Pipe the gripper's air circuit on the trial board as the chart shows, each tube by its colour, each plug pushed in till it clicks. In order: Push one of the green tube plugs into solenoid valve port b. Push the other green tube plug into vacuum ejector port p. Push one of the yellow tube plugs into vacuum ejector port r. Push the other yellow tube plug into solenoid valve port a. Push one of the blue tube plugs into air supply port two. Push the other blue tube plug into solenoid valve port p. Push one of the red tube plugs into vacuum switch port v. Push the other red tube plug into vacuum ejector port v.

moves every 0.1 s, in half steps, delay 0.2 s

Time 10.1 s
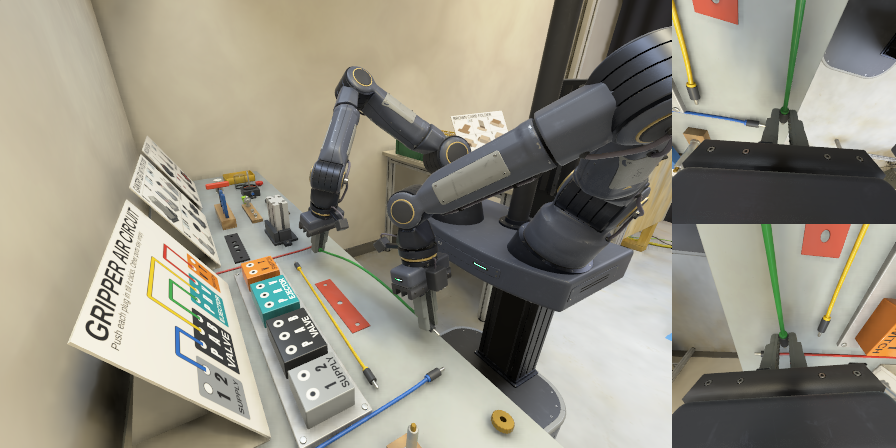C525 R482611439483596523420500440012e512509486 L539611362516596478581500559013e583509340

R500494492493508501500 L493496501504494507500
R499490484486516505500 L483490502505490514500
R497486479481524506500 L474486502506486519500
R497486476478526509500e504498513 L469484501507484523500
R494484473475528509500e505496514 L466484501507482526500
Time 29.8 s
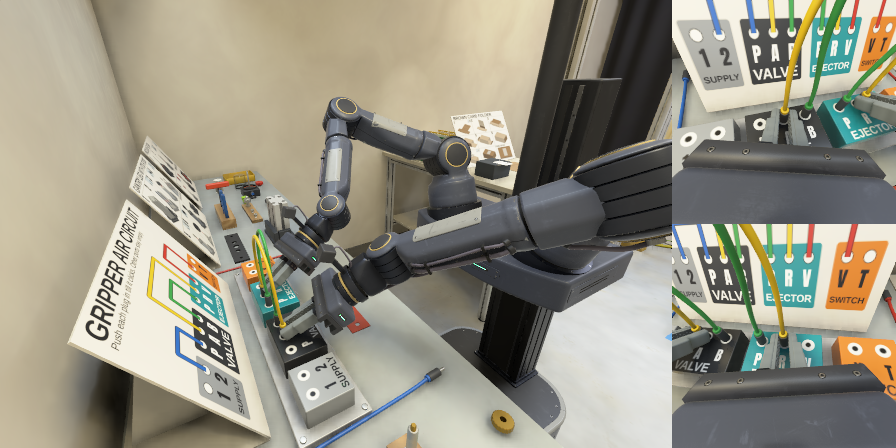C525 R456605385433554449439501580012e502528480 L471605355417554487484500599012e578533328

hold
hold
R504498504 L508496503
R511496509 L524494505
R519492515 L542488505502500496500
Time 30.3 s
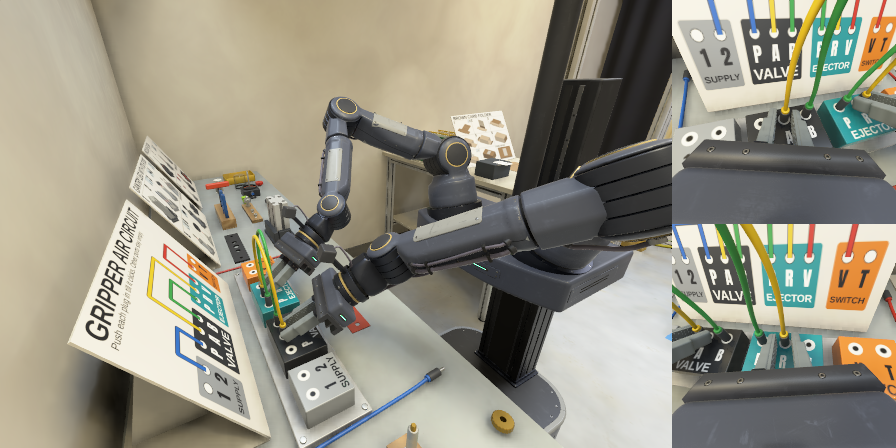C525 R456604385433554449439501579020e502528479 L471605355417554487484500599020e578533328

R526490520 L559482503505498490500
R533488516500496500500 L568478501508496482500
R544484506500492500500 L571478495513494472500
R550478495500486500500 L571476492516494470500
R552476486503482500500 L568474492516492470500e539418537
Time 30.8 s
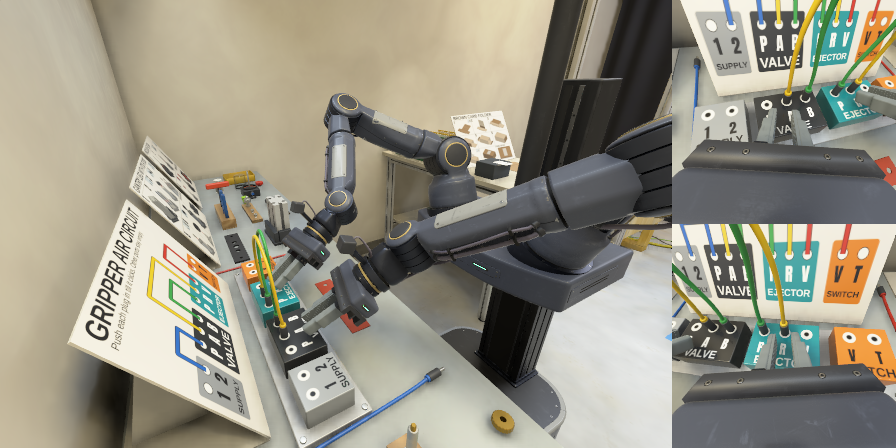C525 R461603389434554448439501579020e503525483 L483602356421560487482498598020e585523328

R555474480503478500520 L567474491516492467506e541442525
R556472479501478499500 L563480492516494467500e539468508
R556474479501478499500 L558486493516494467500e534490493
R558476477501478499500 L557490492514494465500e526504484
R556482479501478499500 L553496493514494465500
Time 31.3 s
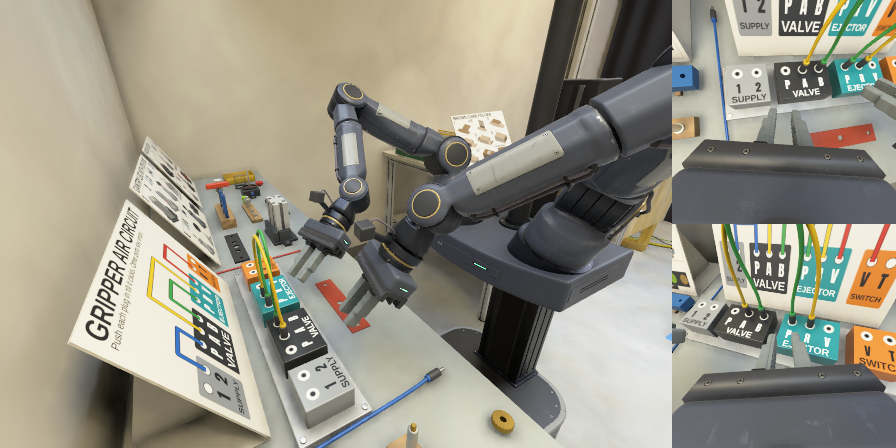C525 R475596385444555439426500568020e507518485 L501596353443582492474491596020e596504335

R556484479500478500500 L549500491514494465500
R558490480500478500500 L547502490514496465500
R558496480501478499500 L544506490513496467500
R556502479503478500500 L542508489512494465500
R558508480501478499500 L539512489510494464500
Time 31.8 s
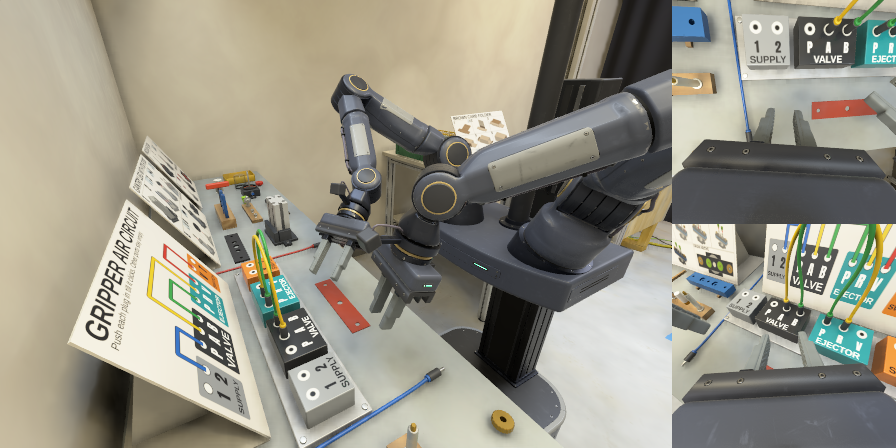C525 R490592379458556429414500551040e509514484 L515595350471596502466488593026e601506331

R558512480501478499500 L536512489512496465500
R558516480500478500500 L534514490512496465500
R558522480500476500500 L534514490512496465500
R557524483501476499500 L533514489510496464500
R556524482501478499500 L533514489509496465500
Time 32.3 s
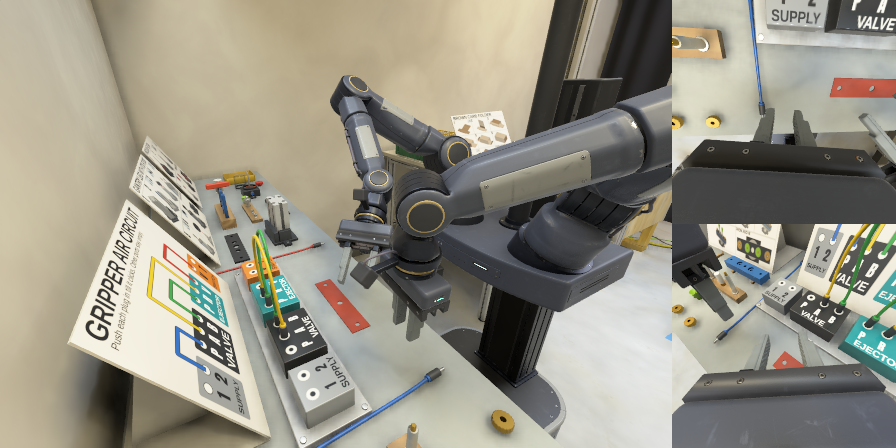C525 R505594372473557423405500533040e508515480 L525598346503599512458491590026e596512329

R556526482501480499500 L533514489510496467500
R549528485500482500500 L533516489512496465500
R533530492500488500500 L532522490510496464500
R516530497500494500500 L526528493507496472500
R507524499 L514532495504498486500
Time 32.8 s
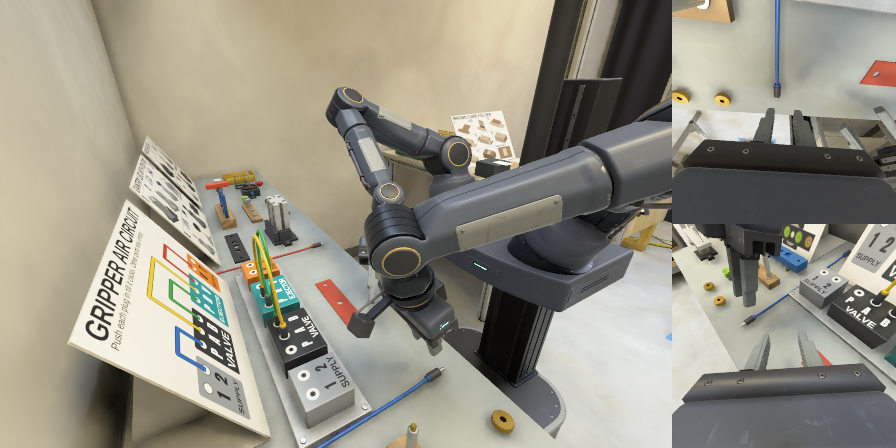C525 R519602367489558420401500513040e505523475 L533602343534591522452496588026e587521328

R504516502 L506526497
L501512501
hold
hold
hold
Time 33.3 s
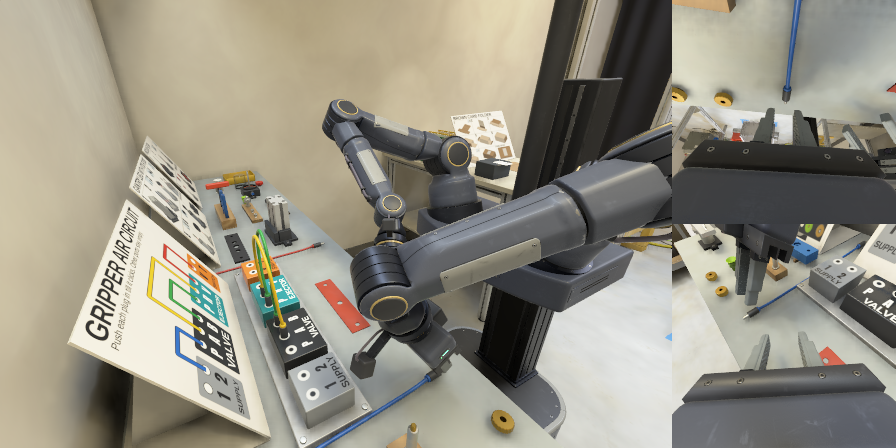C525 R522608366491558419401500511040e502529473 L536609342545585526451500587026e582528327

hold
hold
R499498501
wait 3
L500522503
L498542504
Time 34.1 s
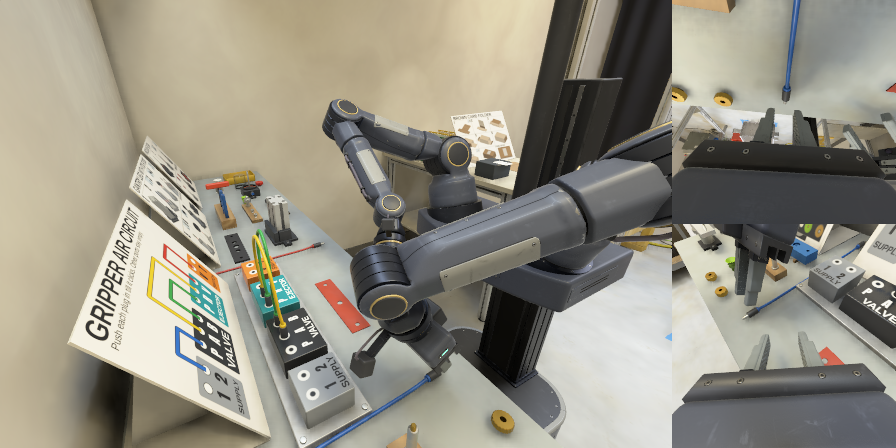C525 R521607366491558419401500511040e502529474 L536609342545585526451500587026e582528327

L500540503
L500524503500498500500
L501516501
L501514501
L501510501
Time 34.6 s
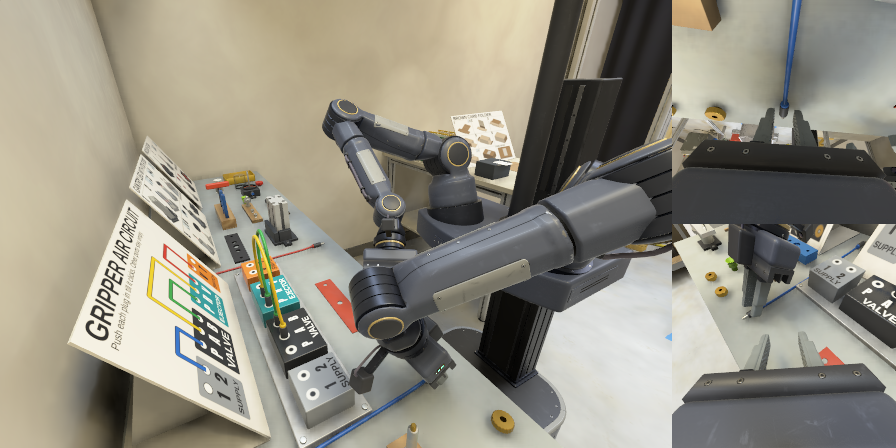C525 R521607366491559419401500511040e502529474 L536617342545585526450500587026e580532327

hold
hold
L501498501500500500474
hold
hold
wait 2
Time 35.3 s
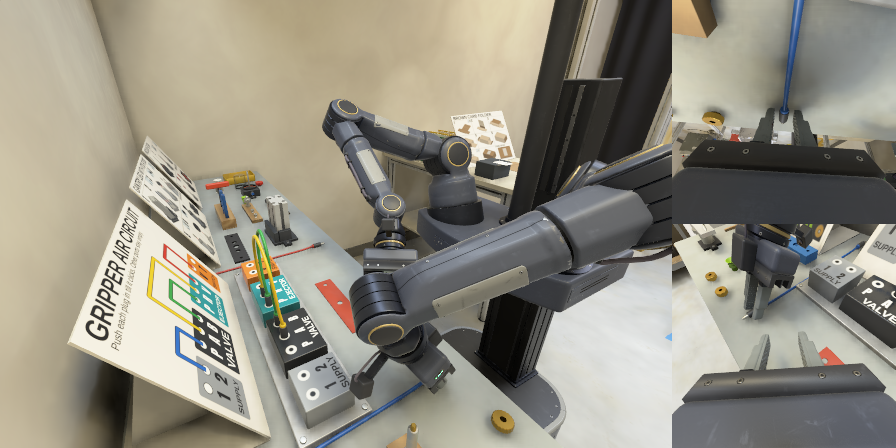C525 R521607366491558419401500511040e502529474 L536619342545585526450500587026e580534326

hold
L501496501
L503486503
L506474503
L512464508
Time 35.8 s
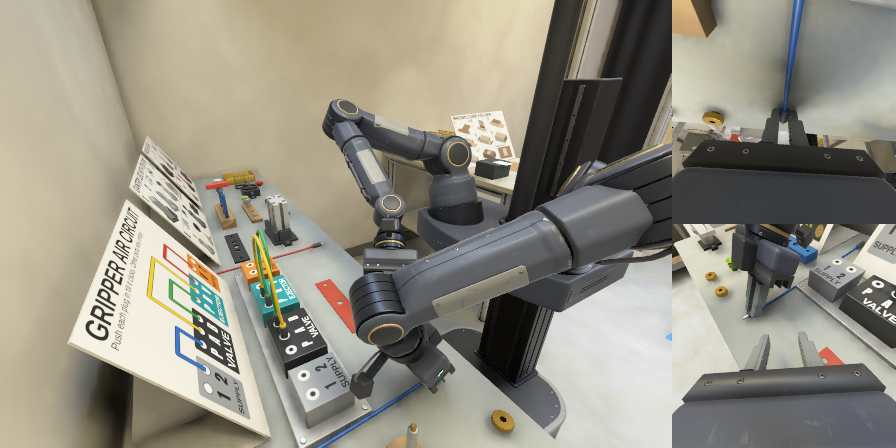C525 R521607366491558419401500511040e502529474 L536619342545585526450500587012e580534326

L518458511
L514472509
hold
hold
hold
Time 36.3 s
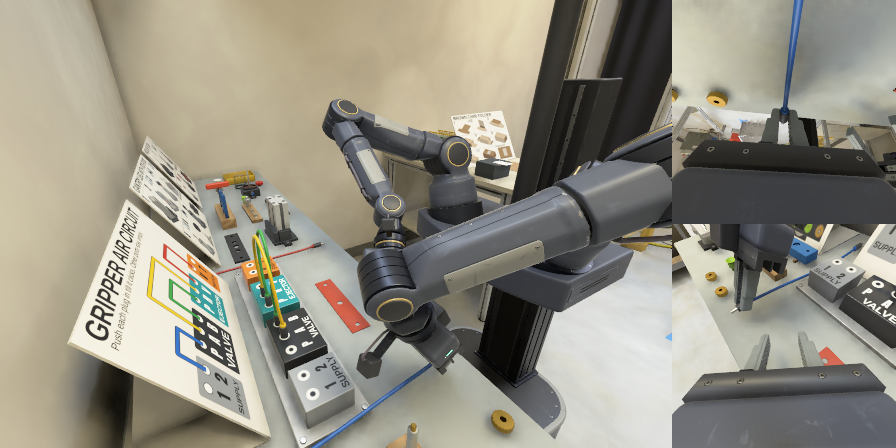C525 R521607366491558419401500511040e502529474 L539611344545585526450500587012e584528327

hold
L514472506497500503500
L529446511495502507500
L539426516495502510500
L544416519495500510500
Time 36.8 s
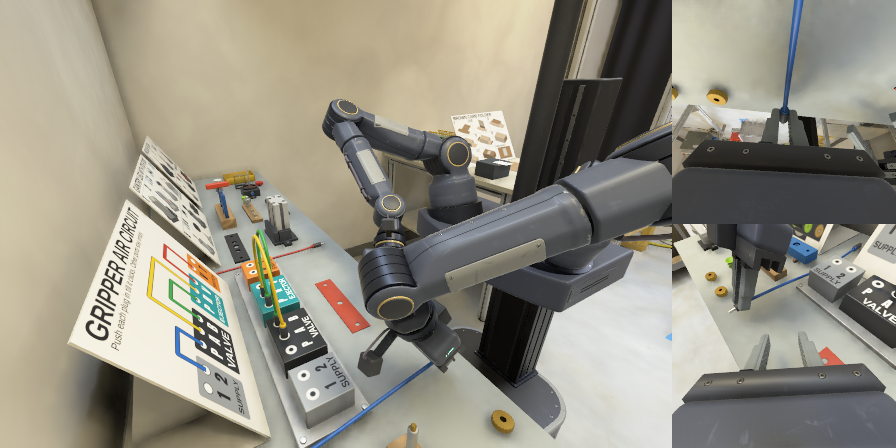C525 R521608366491559419401500511040e502529474 L540609344545586526450500587012e585526327

L550408520495500510500
L551408521495502510500
L551410521494502511500
L551412521495502510500
L554410521494504508500
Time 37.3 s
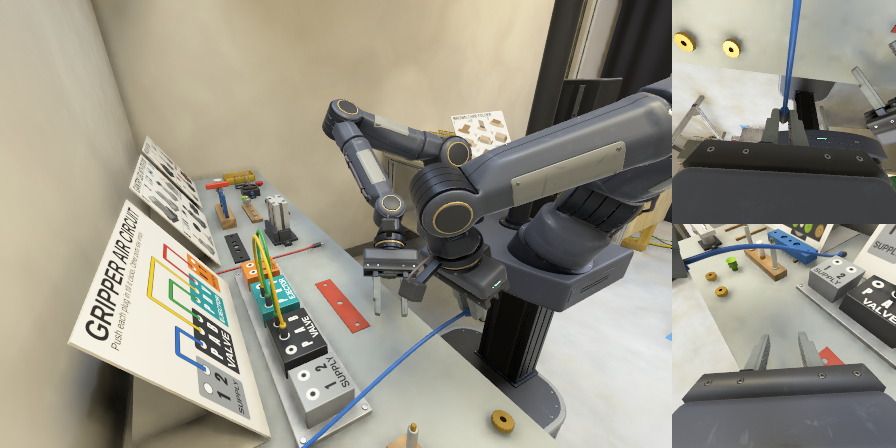C525 R521607366491558419401500511040e502529474 L552587348536591521451500587012e603505331

L555412523494506508500
L557412524495508510500
L557416521497510508500
L555418513494516508500
L547428501490524507500
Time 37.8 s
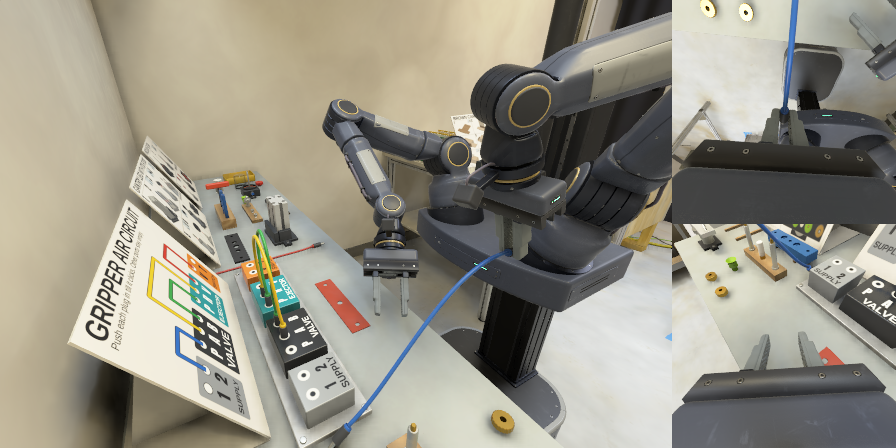C525 R521607366491558419401500511040e502529474 L566564353528595514455500589012e625487347

L535446485487528504500
L521466470484532501500
L509482459484532501500
L505490455483534499500
L501494453483534499500
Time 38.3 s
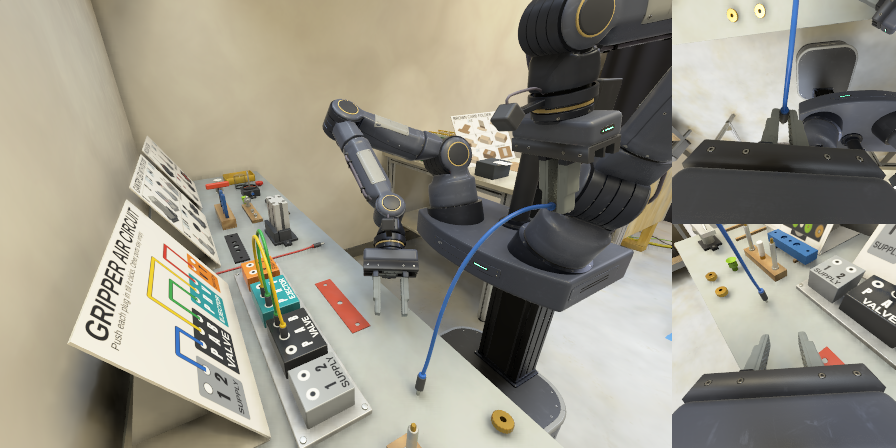C525 R521607366491558419401500511040e502529474 L576547351524597499476507597012e639480366

L498496453482534500500
L497500455482532500500
L497502455483532499500
L492508459486528499500
L488512465489522502500
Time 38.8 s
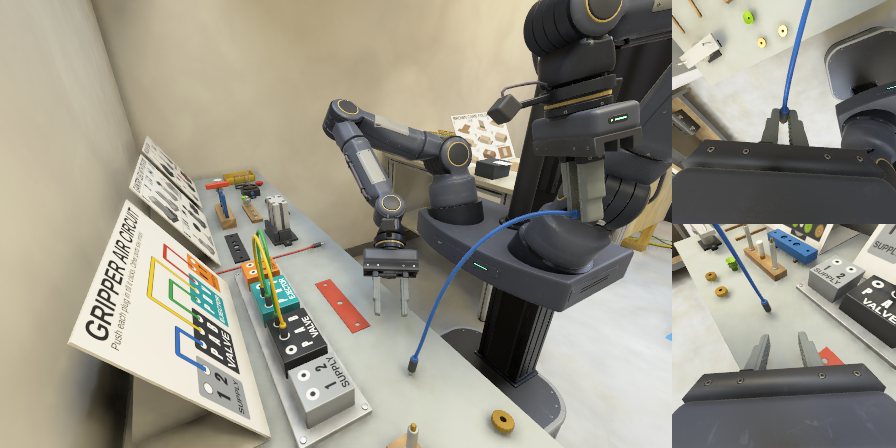C525 R521607366491558419401500511040e502529474 L576546339520595477507522597013e640479368

L487516474491516502500
L490516482494510503500
L491514487496506501500
L492510491497504503500
L496506496499504501500
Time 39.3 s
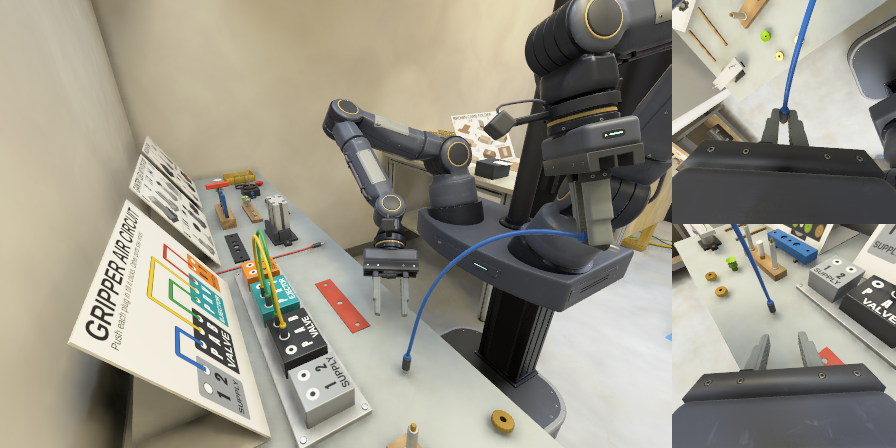C525 R521607366491559419401500511040e502529474 L573550330514592465524531592013e639479367

hold
hold
hold
hold
hold
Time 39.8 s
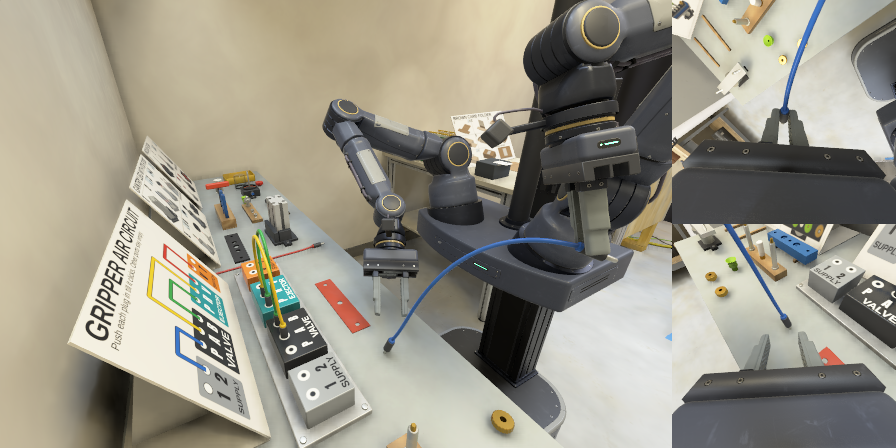C525 R521607366491558419401500511040e502529474 L571552328513592463527533591013e639480366

R499508490508500503500
R497518479515502508500
R499518472517504509500
R497518476517504509500
R497518476517504509500
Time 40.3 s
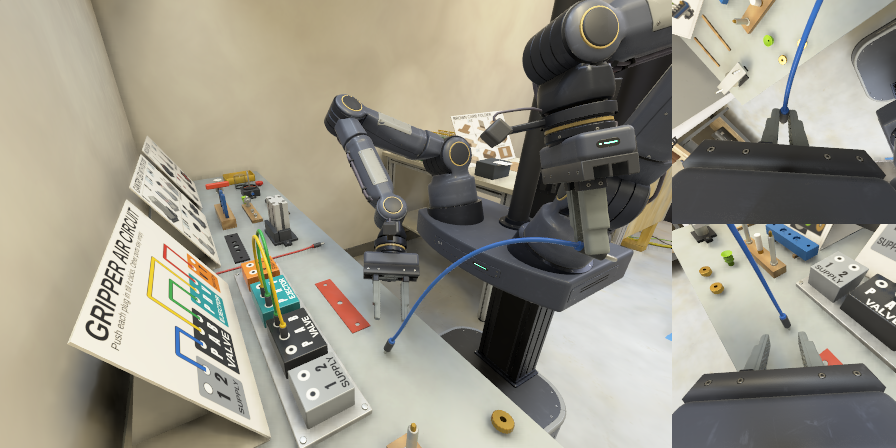C525 R521610364489563423401497511040e505525467 L571551328513592463527533591013e639480366

R497516476517504509500
R497508479
R497500484
R496500487
R498498489
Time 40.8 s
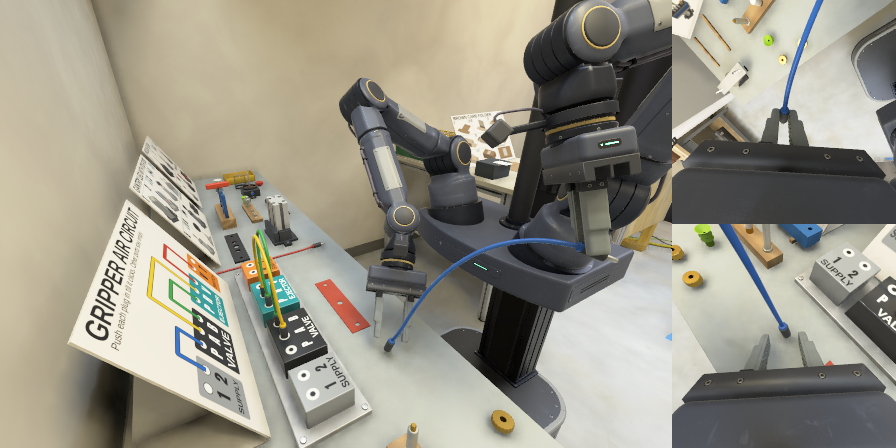C525 R520614357482571432402488513040e515517450 L572552328513592463527533591013e639480366

R499498493
hold
hold
R503498503500500500460
hold
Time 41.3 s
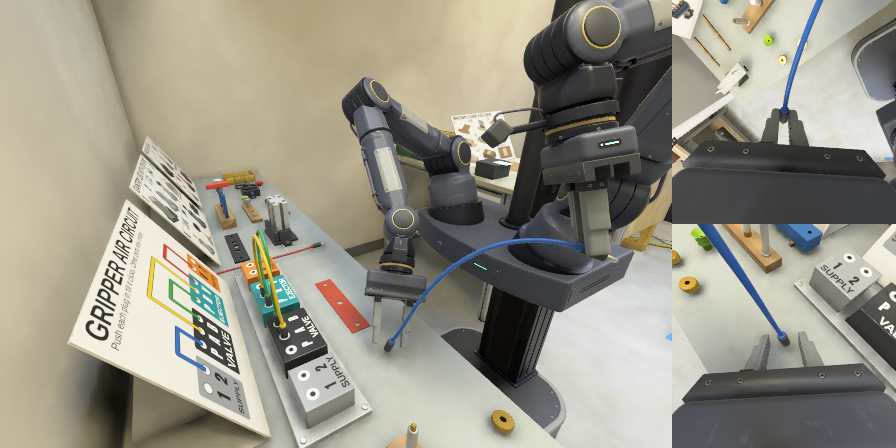C525 R519614354482572432402488513040e516517448 L571552328513592463527533591013e639480366

hold
hold
hold
hold
R499500501
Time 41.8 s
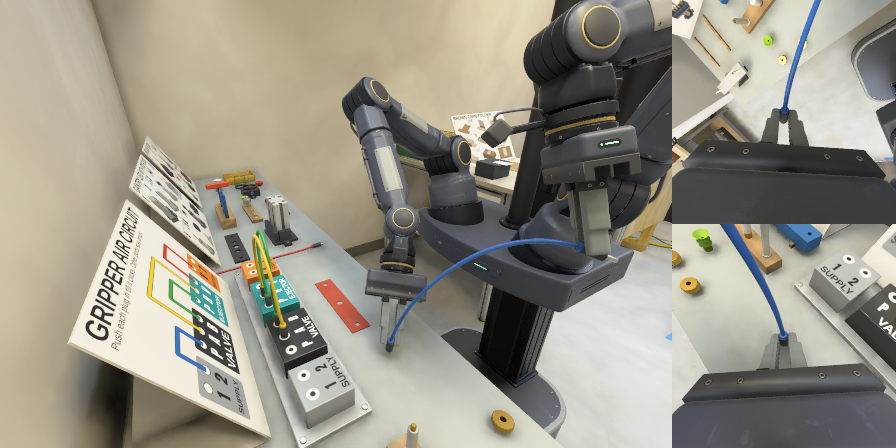C525 R519614354482571432402488513012e516516448 L571552328513592463527533591013e639480366

R499490501
R500476503
R504464510
R503458516
R505472512
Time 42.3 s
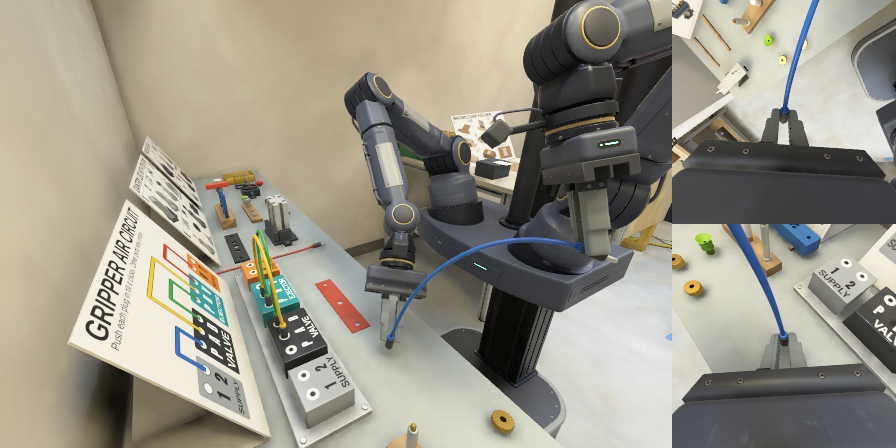C525 R519611354482572433402488513012e518514448 L571552328513592463527533591013e639480366

R503490506
hold
hold
R492490500499508501500 L487504501497496508500
R480480499497516500500 L472510499491492517500
R472474496496522501500 L461514495487488525500
